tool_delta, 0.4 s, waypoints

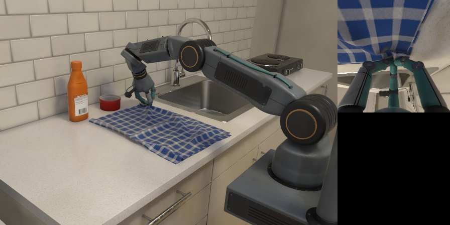R -61 483 1367, 25 90 36, -36 -26 89, 1, tips 0 -9 145, 7 6 145, -6 3 144. Camera 1412, 2 36 93, 100 -5 0

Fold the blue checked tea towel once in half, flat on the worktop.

R502498501503498499499t500504499i496496498m503499499
